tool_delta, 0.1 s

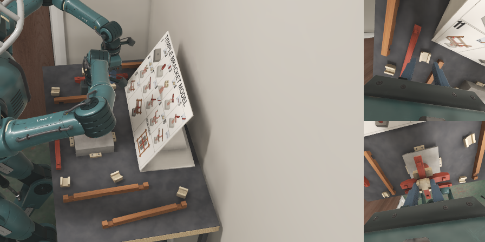R -163 1201 1145, -10 99 -3, 24 0 -97, 30. L -128 1298 1416, 0 100 0, 39 0 -92, 42. Base. Camera 2200, 8 73 68, 99 -11 0

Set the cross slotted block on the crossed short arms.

R500500500500500500512 L501500509
